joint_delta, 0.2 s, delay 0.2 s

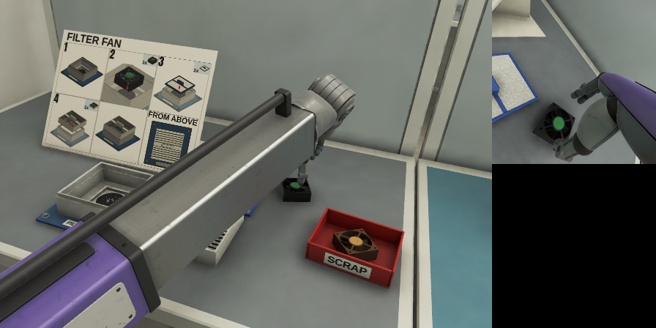R joints 19 101 300 26 -74 -45, 871 -184 68, 0 0 -100, 90 43 0, 72, tips 15 4 122, 24 91 123, 6 91 123, -9 31 78, -18 33 70. Torso joints 480. Base. Camera 112 -354 514, 81 31 -50, 38 -92 5

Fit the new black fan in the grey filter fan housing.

R499495499500504499501t499500500i500500500m500500500r500500500l500500500 B500500500
